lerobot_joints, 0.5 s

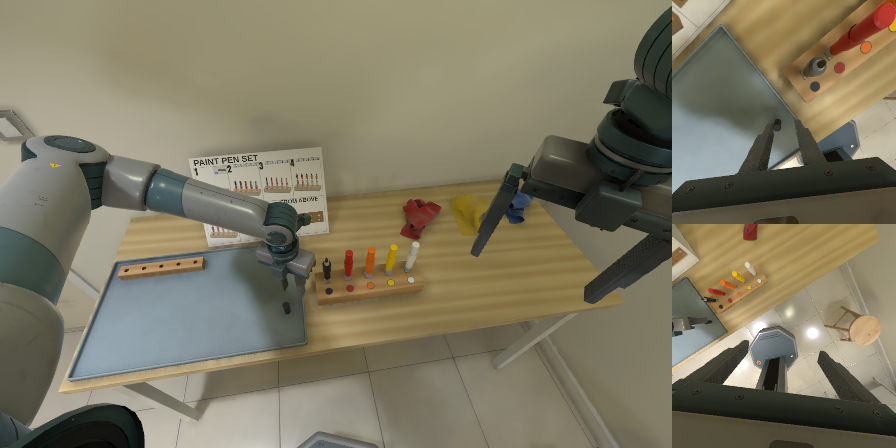R joints 100 47 -73 137 -67 101 -66, 393 -200 488, -1 0 -100, -34 -94 0, 128. L joints 79 40 -114 113 68 -66 -111, 497 202 116, 0 0 -100, -18 -98 0, 40. Torso joints 892. Base. Camera 133 15 815, 65 13 -75, 19 -98 0
{"right_j1.pos": 100.4, "right_j2.pos": 46.6, "right_j3.pos": -73.4, "right_j4.pos": 137.0, "right_j5.pos": -67.0, "right_j6.pos": 100.8, "right_j7.pos": -66.2, "right_grip.pos": 100, "left_j1.pos": 78.8, "left_j2.pos": 40.1, "left_j3.pos": -113.9, "left_j4.pos": 112.9, "left_j5.pos": 68.1, "left_j6.pos": -65.5, "left_j7.pos": -110.8, "left_grip.pos": 31, "t1.pos": 891.6, "forward.pos": 0.0, "left.pos": 0.0, "turn_left.pos": 0.0}

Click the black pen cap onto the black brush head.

{"right_j1.pos": 100.4, "right_j2.pos": 46.6, "right_j3.pos": -73.5, "right_j4.pos": 137.0, "right_j5.pos": -67.1, "right_j6.pos": 100.8, "right_j7.pos": -66.2, "right_grip.pos": 100, "left_j1.pos": 74.3, "left_j2.pos": 41.9, "left_j3.pos": -116.2, "left_j4.pos": 111.6, "left_j5.pos": 62.7, "left_j6.pos": -61.9, "left_j7.pos": -110.8, "left_grip.pos": 31, "t1.pos": 891.9, "forward.pos": 0.0, "left.pos": -0.1, "turn_left.pos": 0.0}
